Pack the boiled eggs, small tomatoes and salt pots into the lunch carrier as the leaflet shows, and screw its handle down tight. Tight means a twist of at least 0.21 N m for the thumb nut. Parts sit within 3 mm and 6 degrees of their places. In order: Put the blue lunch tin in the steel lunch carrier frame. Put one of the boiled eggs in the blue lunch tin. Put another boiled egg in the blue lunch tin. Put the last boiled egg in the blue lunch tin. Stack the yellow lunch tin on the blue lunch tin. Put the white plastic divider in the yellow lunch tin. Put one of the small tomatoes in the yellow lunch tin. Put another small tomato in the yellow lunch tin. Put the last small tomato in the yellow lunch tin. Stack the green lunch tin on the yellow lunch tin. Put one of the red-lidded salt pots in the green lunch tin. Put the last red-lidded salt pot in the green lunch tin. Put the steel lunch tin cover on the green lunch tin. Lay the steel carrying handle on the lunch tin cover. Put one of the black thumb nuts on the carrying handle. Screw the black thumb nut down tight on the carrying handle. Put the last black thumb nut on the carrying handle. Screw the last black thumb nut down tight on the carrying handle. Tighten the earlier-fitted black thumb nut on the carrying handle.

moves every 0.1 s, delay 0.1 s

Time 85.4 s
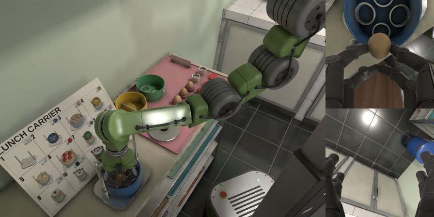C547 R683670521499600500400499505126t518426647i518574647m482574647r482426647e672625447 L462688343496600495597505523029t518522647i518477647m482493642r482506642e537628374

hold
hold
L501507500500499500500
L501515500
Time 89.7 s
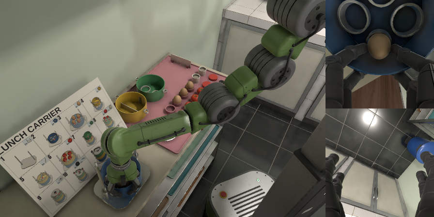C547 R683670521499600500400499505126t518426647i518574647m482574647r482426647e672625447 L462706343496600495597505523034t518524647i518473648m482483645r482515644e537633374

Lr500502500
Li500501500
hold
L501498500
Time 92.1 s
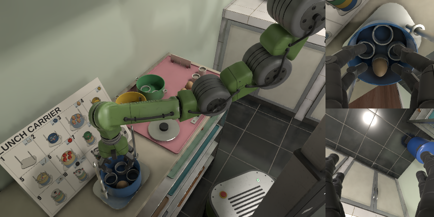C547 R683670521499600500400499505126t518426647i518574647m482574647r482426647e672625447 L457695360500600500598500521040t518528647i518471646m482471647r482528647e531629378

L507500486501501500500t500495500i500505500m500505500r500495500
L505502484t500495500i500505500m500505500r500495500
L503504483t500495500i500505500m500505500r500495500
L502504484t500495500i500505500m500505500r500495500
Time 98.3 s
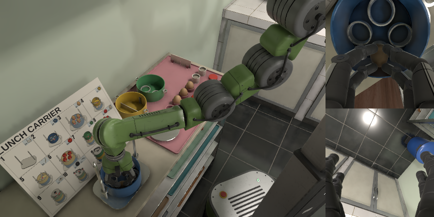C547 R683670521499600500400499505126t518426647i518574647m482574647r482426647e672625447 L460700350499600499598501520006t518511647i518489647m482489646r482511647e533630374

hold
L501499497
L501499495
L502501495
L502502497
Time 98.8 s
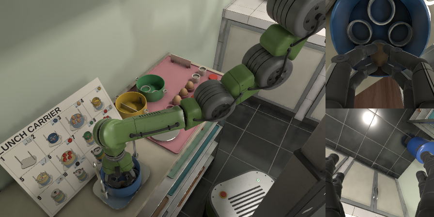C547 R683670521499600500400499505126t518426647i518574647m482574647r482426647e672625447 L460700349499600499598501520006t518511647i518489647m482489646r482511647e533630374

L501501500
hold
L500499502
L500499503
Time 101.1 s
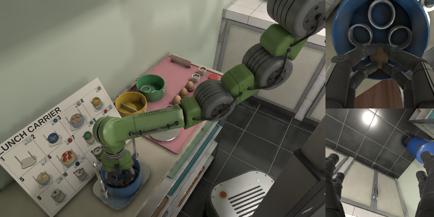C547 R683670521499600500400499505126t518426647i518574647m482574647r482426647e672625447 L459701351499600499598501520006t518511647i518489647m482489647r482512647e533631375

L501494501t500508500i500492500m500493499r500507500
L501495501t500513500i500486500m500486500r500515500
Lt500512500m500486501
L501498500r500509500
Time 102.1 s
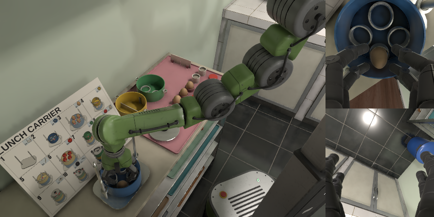C547 R683670521499600500400499505126t518426647i518574647m482574647r482426647e672625447 L459699352499600500598500520035t518526647i518475647m482474647r482525646e533630375

L501509498500500499500
L501511498
L501511499
L500509499
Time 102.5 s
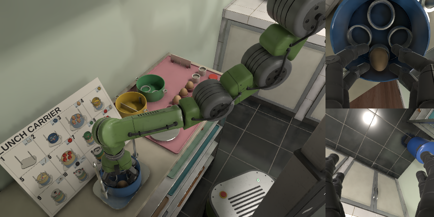C547 R683670521499600500400499505126t518426647i518574647m482574647r482426647e672625447 L459702351501600500598499520035t518526647i518475647m482474647r482525646e532630375

L501507499
hold
hold
hold
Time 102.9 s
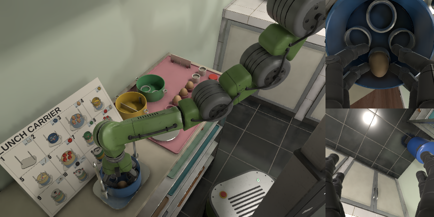C547 R683670521499600500400499505126t518426647i518574647m482574647r482426647e672625447 L459705352500600500598500520035t518526647i518475647m482475647r482525646e532631375

Lt500494500i500506500m500506500r500495500
Lt500488500i500511500m500511500r500490500
Lt500488500i500512500m500512500r500489500
Lt500500499i500502499m500504498r500497499
L502501499t500500498i500504497m500510496r500491496
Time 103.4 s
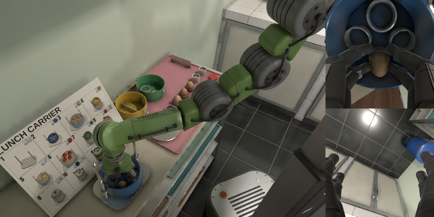C547 R683670521499600500400499505126t518426647i518574647m482574647r482426647e672625447 L459705351500600500598500520016t518516647i518483647m482478648r482521648e532631375

Lt500497496i500508494m500516492r500485493
Li500509495
Li500506497m500516494
hold
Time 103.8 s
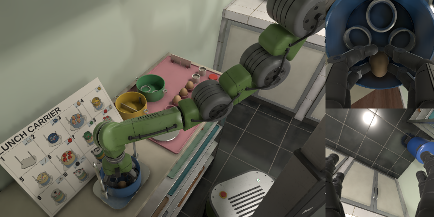C547 R683670521499600500400499505126t518426647i518574647m482574647r482426647e672625447 L459705351500600500598500520006t518513643i518491642m482479646r482520646e532631375

hold
Li500500501
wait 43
L501499499
L501498499
hold
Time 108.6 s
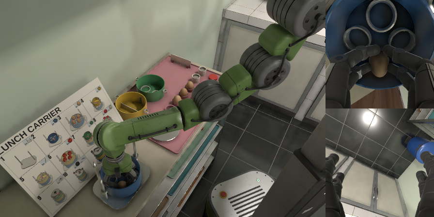C547 R683670521499600500400499505126t518426647i518574647m482574647r482426647e672625447 L459705351501600500598499520004t518512643i518492642m482479646r482520646e532631375

hold
L501498500
hold
hold
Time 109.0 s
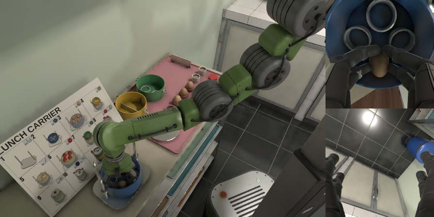C547 R683670521499600500400499505126t518426647i518574647m482574647r482426647e672625447 L459705351500600500598500520004t518512643i518492642m482479646r482520646e532631375

hold
hold
hold
hold
hold
L501499499
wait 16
L501499500497499499500
L501500501495499498500
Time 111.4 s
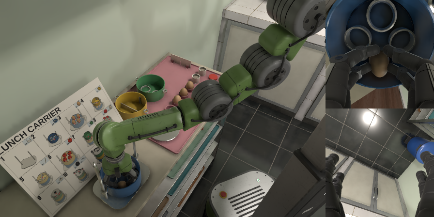C547 R683670521499600500400499505126t518426647i518574647m482574647r482426647e672625447 L459705351501600500598499520004t518512643i518492642m482479646r482520646e532631374

L500500502494500498500
L500500502494501497500
L500500502494500497500
L500500502494500497500
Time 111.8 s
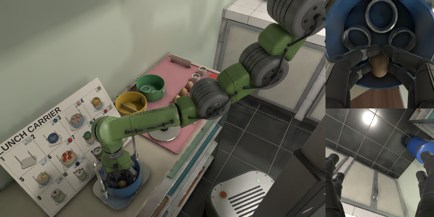C547 R683670521499600500400499505126t518426647i518574647m482574647r482426647e672625447 L459705352505600491598497521004t518512643i518492642m482479646r482520646e530630376

L500500502494500498500
L500500501494500498500
L500500501495500498500
hold
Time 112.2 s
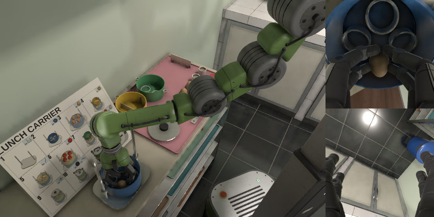C547 R683670521499600500400499505126t518426647i518574647m482574647r482426647e672625447 L459706352508598483598495521004t518512643i518492642m482479646r482520646e528630378

L501499500499500499500
hold
L501499500499500500500
hold
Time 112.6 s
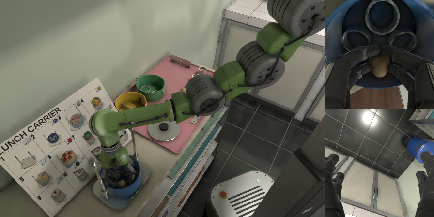C547 R683670521499600500400499505126t518426647i518574647m482574647r482426647e672625447 L459706352510598481598494521004t518512643i518492642m482479646r482520646e527629379

L501500500
hold
L501501499
hold
hold
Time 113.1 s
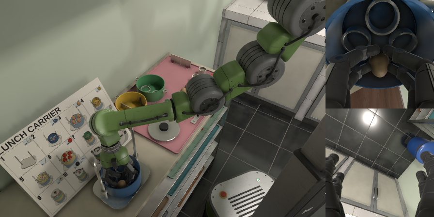C547 R683670521499600500400499505126t518426647i518574647m482574647r482426647e672625447 L458706353509598480598495521004t518512643i518492642m482479646r482520646e527629379

L501501500
hold
hold
hold
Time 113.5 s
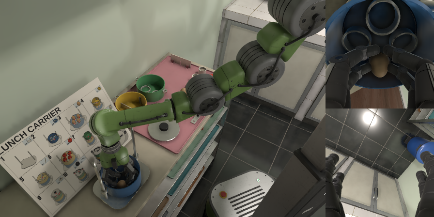C547 R683670521499600500400499505126t518426647i518574647m482574647r482426647e672625447 L458706353509598480598495521004t518512643i518492642m482479646r482521646e527629379

L502500499
L502499499
L502499499500500499500
L502500499499500497500
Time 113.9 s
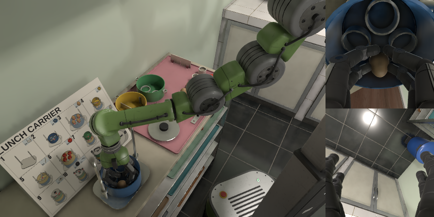C547 R683670521499600500400499505126t518426647i518574647m482574647r482426647e672625447 L459706353510598480598495521004t518512643i518492642m482479646r482521646e527629379

hold
L502500499
L502501499
L501502499
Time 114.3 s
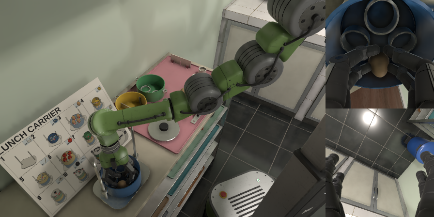C547 R683670521499600500400499505126t518426647i518574647m482574647r482426647e672625447 L459706352512597479597492521004t518512643i518492642m482479646r482521646e525628379

hold
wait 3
Lt500502501i500497501m500511497r500490497
Lt500504502i500494502m500508498r500492498
Lt500505502i500492502m500506498r500494498
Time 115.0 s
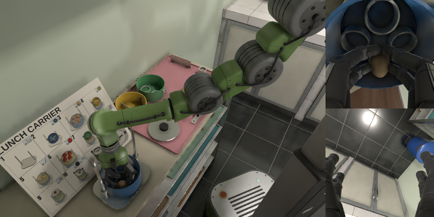C547 R683670521499600500400499505126t518426647i518574647m482574647r482426647e672625447 L459706352512597479597493521004t518512643i518492642m482479646r482521646e525628379

Lt500505502i500493502m500505499r500495499
Lt500504501i500495501m500504499r500496499
Li500496501m500503499r500497499
Lt500502500i500497501
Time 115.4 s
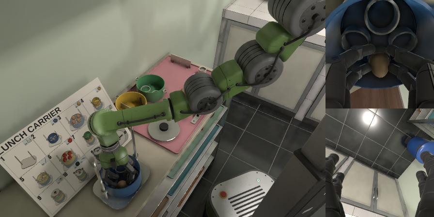C547 R683670521499600500400499505126t518426647i518574647m482574647r482426647e672625447 L459706352512597479597493521018t518518645i518484644m482479646r482522646e525628379

L502501499t500502501i500497501m500501500r500498500
Lt500503501i500495502m500499501r500500501
Lt500504501i500494502m500497501r500502501
L501500500i500493502
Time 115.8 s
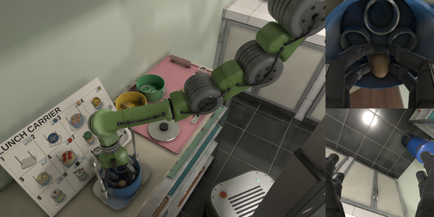C547 R683670521499600500400499505126t518426647i518574647m482574647r482426647e672625447 L459706352512597479597492521023t518521646i518482645m482478646r482523646e525628379

L501497500i500492502m500498501
L500493500t500501500i500491502m500498500
L500490500502500501500m500499500
L501488500504500502500i500499500
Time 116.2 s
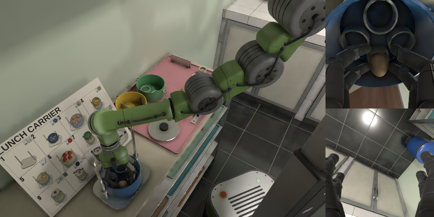C547 R683670521499600500400499505126t518426647i518574647m482574647r482426647e672625447 L459705353512597480597492521032t518524646i518476647m482476647r482524647e526628379

L502487499507500504500
L502485499511500506500t500503500i500500499m500498500r500503500
L502486501512500507500t500506500i500496500m500495500r500506500
L501487503511500507500
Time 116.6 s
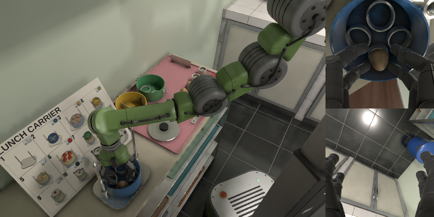C547 R683670521499600500400499505126t518426647i518574647m482574647r482426647e672625447 L459700353507599489598496521034t518525646i518474647m482475647r482525647e529629378

L501490508507500504500
L501493512
L501497510501500500500
hold
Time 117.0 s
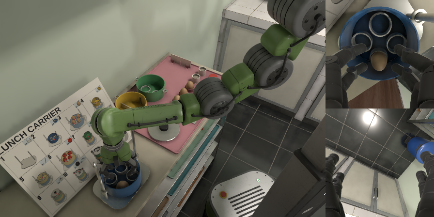C547 R683670521499600500400499505126t518426647i518574647m482574647r482426647e672625447 L459696356500600499598500520043t518530646i518470647m482470647r482530647e533630377

hold
hold
L502502490498500500500t500498500i500503500m500502500r500497500
L503506482495500499500i500503499m500503499r500497499
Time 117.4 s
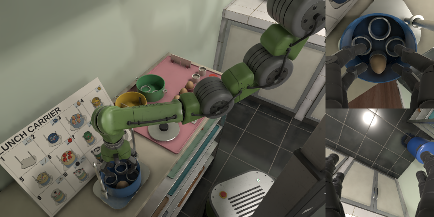C547 R683670521499600500400499505126t518426647i518574647m482574647r482426647e672625447 L459696358500600500598500520044t518530646i518470647m482470647r482530647e533630377

L503510483495500499500t500494499i500510498m500510498r500490498
L503512489496500499500t500499500i500501500m500501500r500499500
L502513494t500495499i500508499m500507499r500493499
L502514497t500500501i500498501m500498501r500502501
